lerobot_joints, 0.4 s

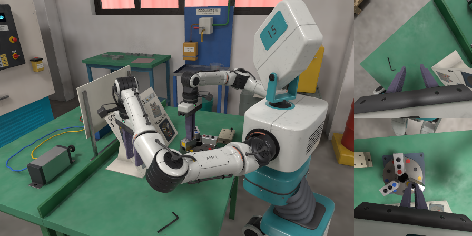R joints 107 -7 -83 73 105 -99 -106, 401 107 138, 0 0 -100, -14 99 0, 11. L joints 136 74 -107 97 106 -115 -75, 379 440 198, 0 0 -100, 99 -16 0, 50. Torso joints 279. Base. Camera -234 885 697, 61 -67 -42, -74 -67 -2
{"right_j1.pos": 106.6, "right_j2.pos": -7.1, "right_j3.pos": -83.0, "right_j4.pos": 72.6, "right_j5.pos": 104.7, "right_j6.pos": -99.3, "right_j7.pos": -106.3, "right_grip.pos": 8, "left_j1.pos": 136.1, "left_j2.pos": 73.9, "left_j3.pos": -107.4, "left_j4.pos": 96.6, "left_j5.pos": 106.1, "left_j6.pos": -115.3, "left_j7.pos": -74.9, "left_grip.pos": 39, "t1.pos": 278.6, "forward.pos": 0.0, "left.pos": 0.0, "turn_left.pos": 0.0}

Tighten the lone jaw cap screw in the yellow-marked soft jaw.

{"right_j1.pos": 110.0, "right_j2.pos": -7.2, "right_j3.pos": -87.2, "right_j4.pos": 71.8, "right_j5.pos": 109.2, "right_j6.pos": -96.5, "right_j7.pos": -57.9, "right_grip.pos": 0, "left_j1.pos": 136.2, "left_j2.pos": 73.7, "left_j3.pos": -107.4, "left_j4.pos": 96.3, "left_j5.pos": 106.2, "left_j6.pos": -115.4, "left_j7.pos": -74.9, "left_grip.pos": 39, "t1.pos": 276.9, "forward.pos": -0.1, "left.pos": 0.0, "turn_left.pos": 0.0}
